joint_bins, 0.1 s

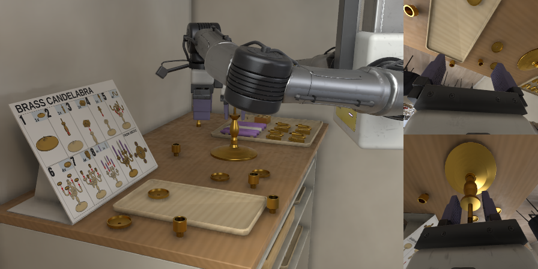R joints 74 60 -69 132 88 -100 164, 383 -250 996, 0 0 -100, -100 5 0, 43. L joints 98 37 -83 111 100 -98 75, 466 130 1092, 0 0 -100, 0 -100 0, 94. Torso joints 304. Base. Camera 403 1200 1321, 6 -96 -26, -100 -6 1

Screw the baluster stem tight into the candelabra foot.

128 128 128 128 128 128 84 118 128 128 128 128 128 128 128 255 128 128 128 128
